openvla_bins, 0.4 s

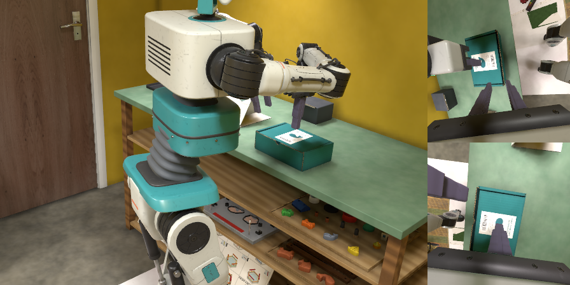R 285 -61 1695, -8 89 45, 77 -23 59, 0. L 167 -125 1663, 21 83 52, -76 47 -45, 40. Base. Camera 722, 4 -92 -40

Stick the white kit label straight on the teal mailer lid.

115 150 126 128 128 128 49 96 63 172 89 119 152 80 128 128 128
